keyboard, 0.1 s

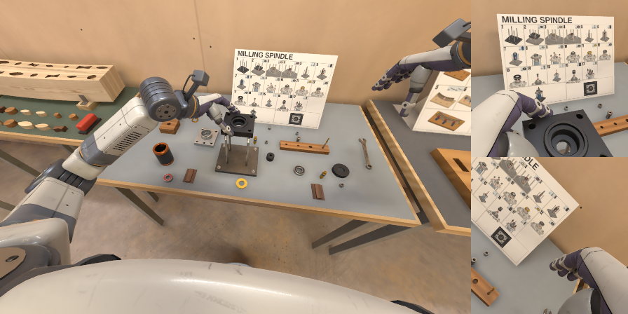R 411 256 395, 0 100 0, -4 0 100, 96, tips 15 -12 123, 21 106 124, 4 106 125, -13 107 122, -28 104 102. L -9 347 406, 65 75 -8, -15 2 -99, 80, tips 15 -2 125, 23 -97 127, 6 -96 125, -10 -42 56, -22 -42 51. Camera 549, 0 79 61, 100 0 0

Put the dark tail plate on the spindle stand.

L> f2 x15
